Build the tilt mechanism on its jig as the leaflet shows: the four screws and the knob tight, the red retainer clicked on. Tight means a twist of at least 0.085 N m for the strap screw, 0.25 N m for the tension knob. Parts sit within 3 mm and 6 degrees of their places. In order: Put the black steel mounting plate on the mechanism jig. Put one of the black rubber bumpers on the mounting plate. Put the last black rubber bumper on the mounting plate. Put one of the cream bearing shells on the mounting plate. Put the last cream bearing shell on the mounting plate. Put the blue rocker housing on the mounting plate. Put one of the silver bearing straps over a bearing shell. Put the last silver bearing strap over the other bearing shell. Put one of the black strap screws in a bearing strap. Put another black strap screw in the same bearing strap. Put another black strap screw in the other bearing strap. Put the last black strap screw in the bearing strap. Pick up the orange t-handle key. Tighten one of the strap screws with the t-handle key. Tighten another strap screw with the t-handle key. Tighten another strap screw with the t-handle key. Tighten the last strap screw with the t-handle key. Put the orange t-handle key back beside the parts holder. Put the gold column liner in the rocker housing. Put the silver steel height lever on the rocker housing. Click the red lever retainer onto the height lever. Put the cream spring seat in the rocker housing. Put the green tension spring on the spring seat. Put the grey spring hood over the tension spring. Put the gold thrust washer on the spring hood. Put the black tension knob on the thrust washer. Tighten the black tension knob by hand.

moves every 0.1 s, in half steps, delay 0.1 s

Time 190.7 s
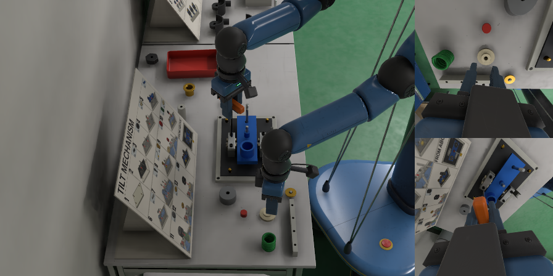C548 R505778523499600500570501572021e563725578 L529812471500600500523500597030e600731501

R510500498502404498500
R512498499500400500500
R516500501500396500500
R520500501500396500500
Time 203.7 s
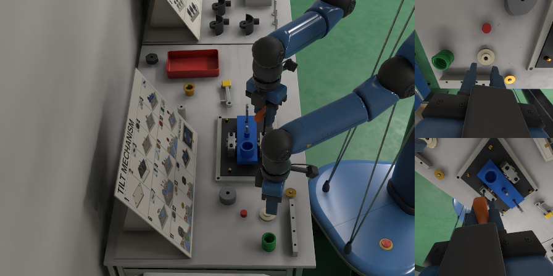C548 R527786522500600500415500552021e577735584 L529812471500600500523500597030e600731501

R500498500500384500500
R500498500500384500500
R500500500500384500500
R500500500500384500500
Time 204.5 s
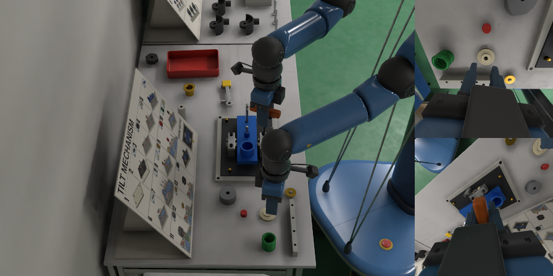C548 R527786522500600500467500406021e577735584 L529812471500600500523500597030e600731501

R500498500500434500500
hold
R500500502500496500500
hold
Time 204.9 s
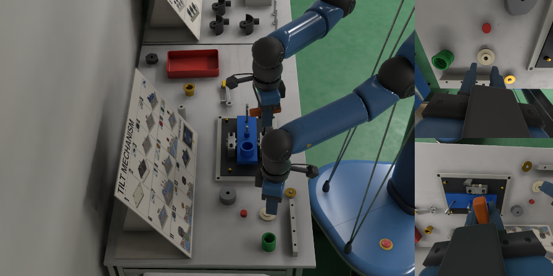C548 R527786522500600500518500402021e577735584 L529812471500600500523500597030e600731501

hold
hold
R500502500
R500506500
R500510500500508500500
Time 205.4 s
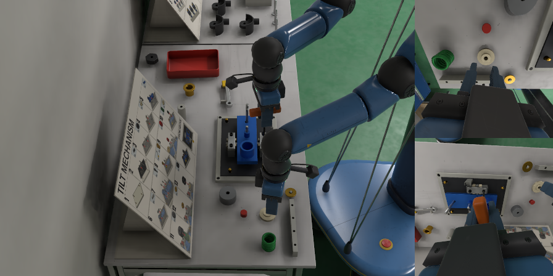C548 R527787522500600500518500402021e577735584 L529812471500600500523500597030e600731501

R500508502500550500500
R500502500500594500500
R500502500500612500500
R500502500500614500500
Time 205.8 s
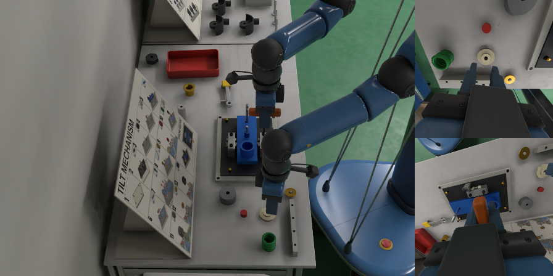C548 R527788522500600500470500405021e577735584 L529812471500600500523500597030e600731501

R500502500500616502500
R500502500500616500500
R500502500500616500500
R500502500500616500500
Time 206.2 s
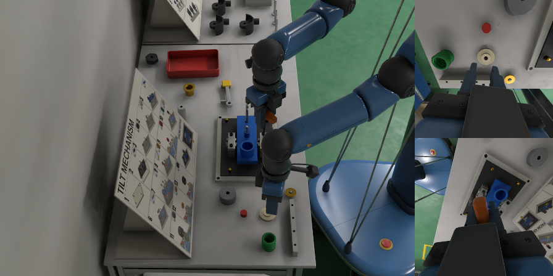C548 R527788523500600500407500463021e577735584 L529812471500600500523500597030e600731501

R500502500500616500500
R500502500500616500500
R500502500500616500500
R500502500500616502500
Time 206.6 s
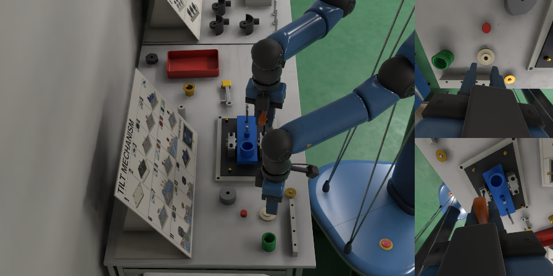C548 R527788523500600500408500539021e577735584 L529812471500600500523500597030e600731501

R500502500500616502500
R500502500500616500500
R498502500500616500500
R500502500500616500500
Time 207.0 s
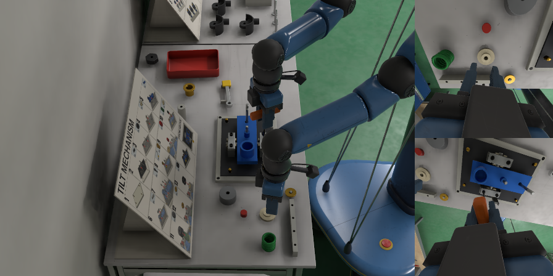C548 R527788522500600500473500596021e577735584 L529812471500600500523500597030e600731501

R500502500500616502500
R500502500500616502500
R500502500500616502500
R500502500500616500500
